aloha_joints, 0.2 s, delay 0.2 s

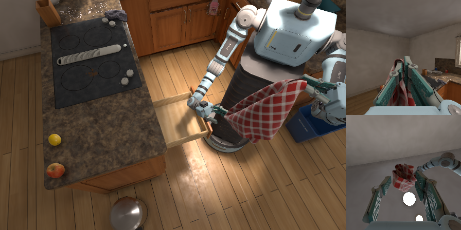R joints 20 11 51 141 -85 -119, 469 -133 1142, 38 72 58, -87 49 -3, 60. L joints 70 4 83 92 -73 151, 498 19 1549, 17 -96 25, -99 -17 0, 3. Torso joints 503. Camera 923 -159 1970, -39 -20 -90, -45 89 0
[1.213, 0.076, 1.443, 1.613, -1.282, 2.637, 0.03, 0.350, 0.188, 0.889, 2.459, -1.480, -2.077, 0.50, 0.503]

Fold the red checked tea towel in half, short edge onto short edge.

[1.223, 0.070, 1.444, 1.609, -1.268, 2.645, 0.00, 0.368, 0.150, 0.828, 2.470, -1.520, -2.124, 0.50, 0.503]
